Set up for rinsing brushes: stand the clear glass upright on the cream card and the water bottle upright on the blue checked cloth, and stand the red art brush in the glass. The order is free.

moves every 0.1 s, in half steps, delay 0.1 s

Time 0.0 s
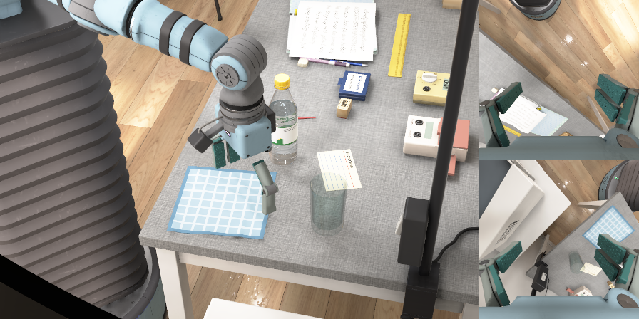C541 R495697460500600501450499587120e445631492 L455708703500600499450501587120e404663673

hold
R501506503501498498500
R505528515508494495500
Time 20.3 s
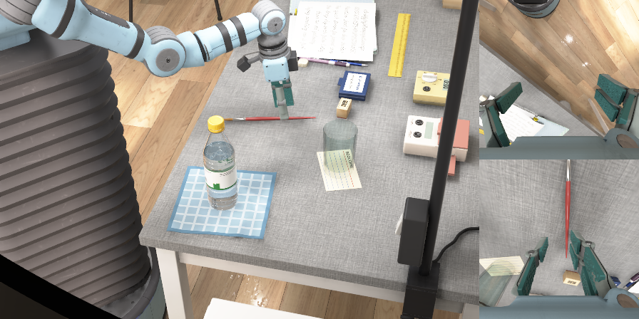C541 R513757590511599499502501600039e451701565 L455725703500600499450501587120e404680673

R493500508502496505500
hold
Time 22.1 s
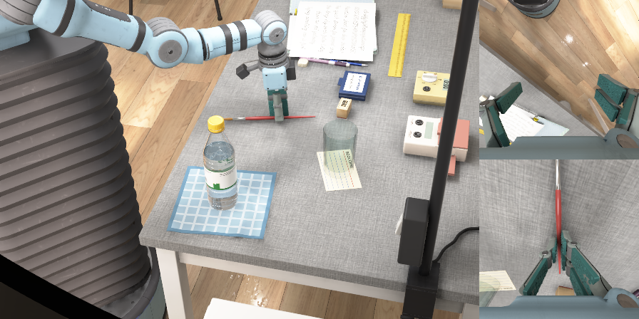C541 R512764593508600501500499600006e452698569 L455725703500600499451501587120e404681673

R501428498
R501440498
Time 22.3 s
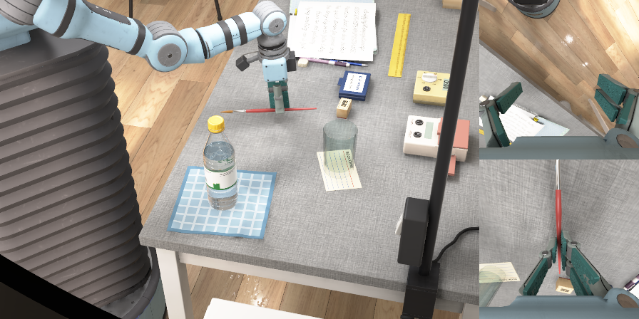C541 R512757593509600501500499600006e452699568 L455725703500600499451501587120e404681673

R501470498 L500500500
hold
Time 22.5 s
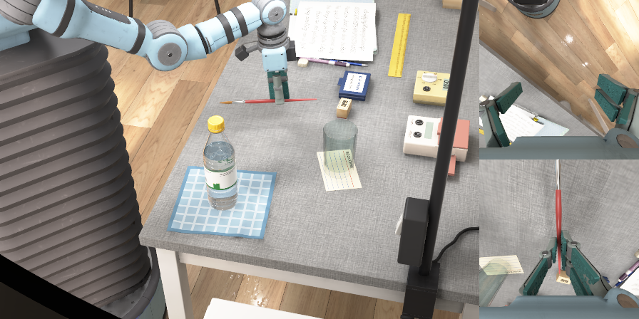C541 R512751593508600501500499600006e452699567 L455725703500600499450501587120e404681673

R500500500
hold
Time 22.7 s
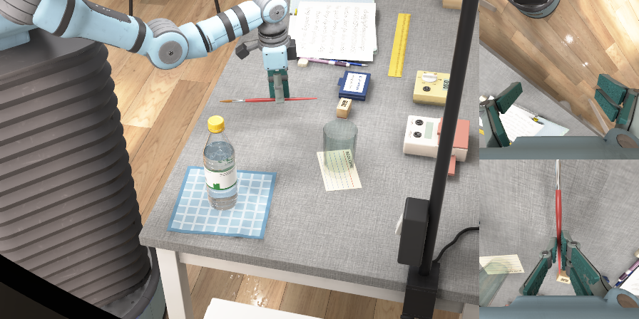C541 R512751593508600500500500600006e453698568 L455725703500600499450501587120e404680673

R505490498501502492500
R514472490498504476500
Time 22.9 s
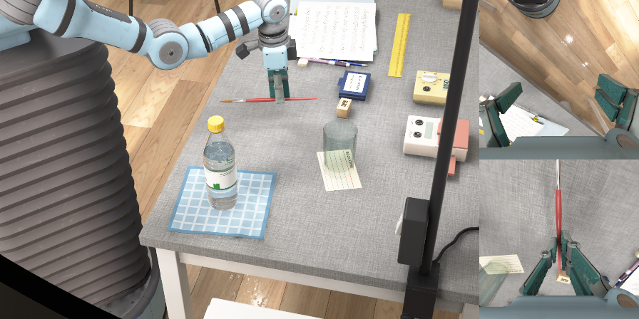C541 R512751593508600500500500600006e453698568 L455725703500600499450501587120e404680673

R525458479498508465500
R534452472497508463500 L498498499
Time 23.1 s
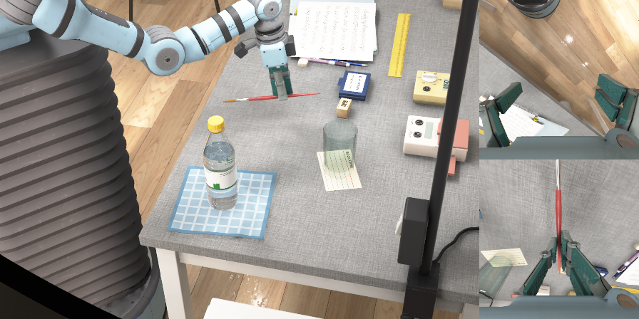C541 R514748592515599500502500600006e451701567 L455725703500600499450501587120e404680673

R541450464495508462500
R543448458493506459500
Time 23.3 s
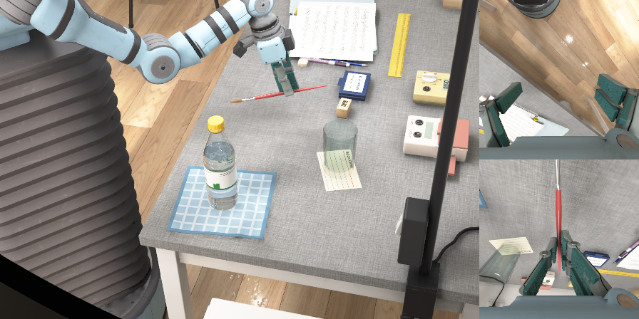C541 R518742588531595498505500600006e448705565 L455725703500600499450501587120e404680673

R540450455493506459500
R533452455495506460500
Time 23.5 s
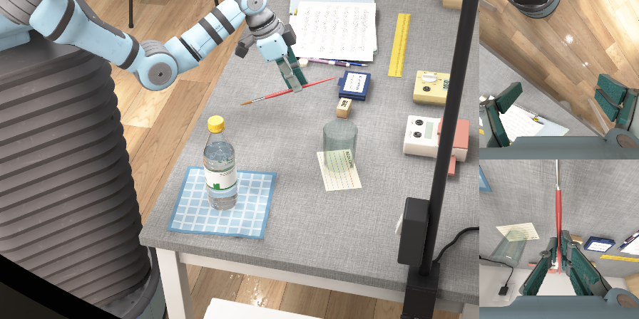C541 R522737584544590496507501600006e447707562 L455725703500600499450501587120e404681673

R530448453494506457500
R527446455494504457500
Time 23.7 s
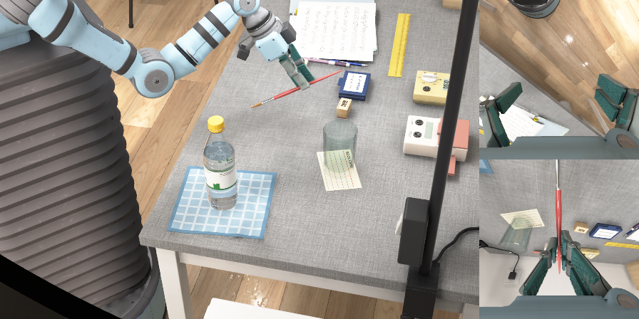C541 R526731579556582493510501600006e445709559 L455725703500600499450501587120e404681673

R525446456493504459500
R523446453494504457500
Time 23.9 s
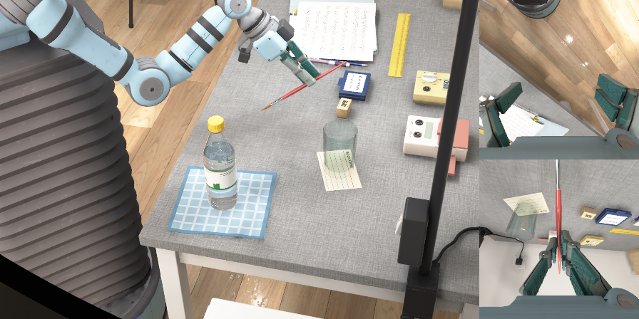C541 R528725575568573491511502599006e443712555 L455725703500600499450501587120e404680673

R522446451494504457500
R522446446494504457500
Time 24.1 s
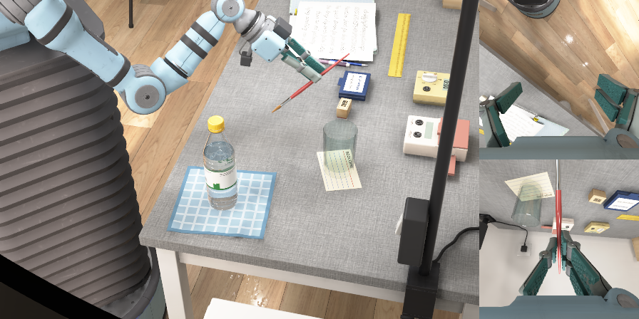C541 R531720570577562489512502599006e441714551 L455725703500600499450501587120e404681673

R522448446496504458500
R524448447496504458500
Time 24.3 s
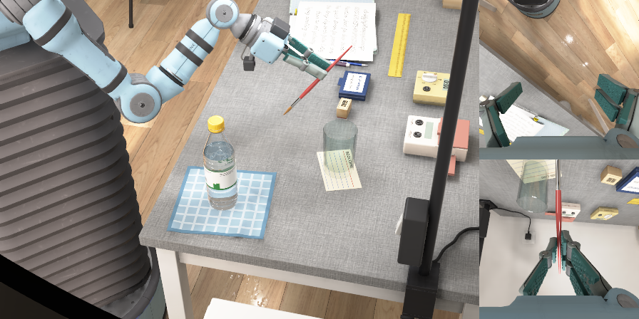C541 R533714564585551487514502599006e439715546 L455725703500600499450501587120e404681673

R524450447494504457500
R524454447494502457500
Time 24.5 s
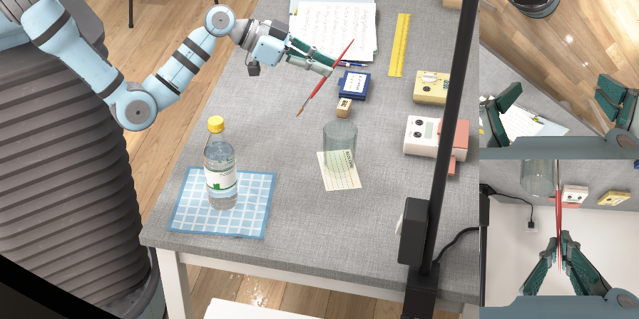C541 R535710560590541486515501599006e437716540 L455725703500600499450501587120e404681673

R521464448494502457500
R519474454496502458500
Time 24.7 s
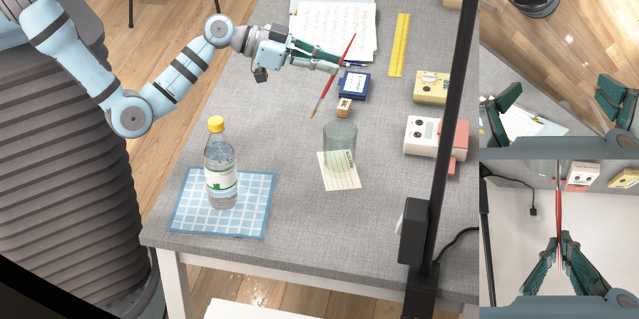C541 R538704554596524484516501599006e436716535 L455725703500600499450501587120e404681673

R520500467496500469500
R524538481498500489500
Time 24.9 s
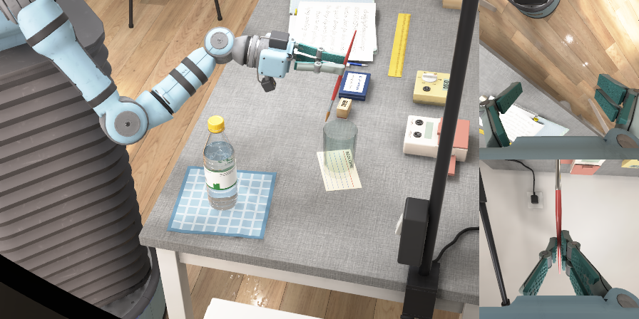C541 R539702549598510483517500599006e434716530 L455725703500600499450501587120e404681673

R525566490500500506500
R524578494504500518500
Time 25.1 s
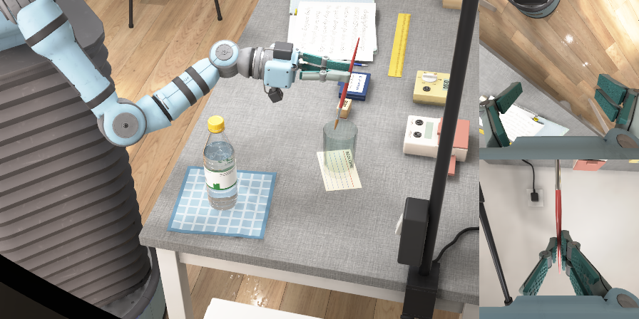C541 R542707547598508483517500599006e433717529 L455725703500600499450501587120e404681673

R521574495504500523500
R518568496505500521500
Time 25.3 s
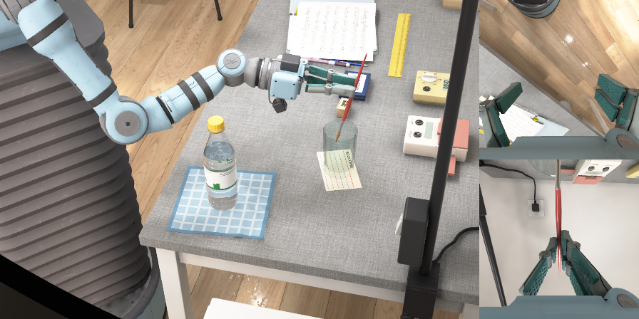C541 R545715547597515483517500599006e434717530 L455725703500600499450501587120e404681673

R514562497504500518500
R509550499503500516500
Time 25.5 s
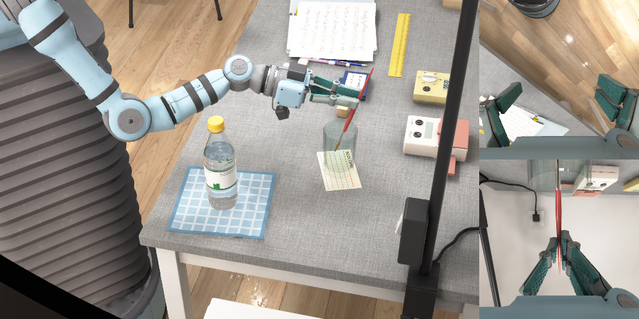C541 R547722546596521483517499598006e435716532 L455725703500600499450501587120e404681673

R506540500502500513500 L500500500
R504530499502500511500
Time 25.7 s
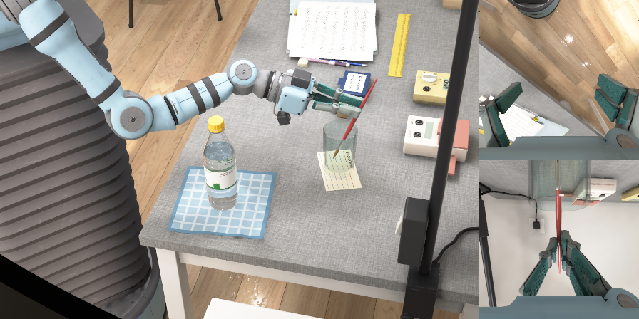C541 R548726546595525483517499598006e436716533 L455725703500600499450501587120e404681673

R502520501
hold
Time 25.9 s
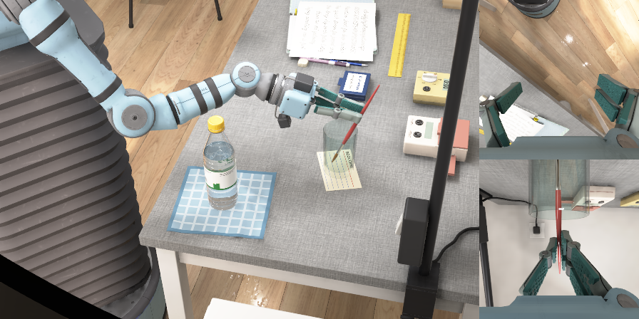C541 R549730546594530483518499598006e437715534 L455725703500600499450501587120e404681673

R500502500500500500539
hold
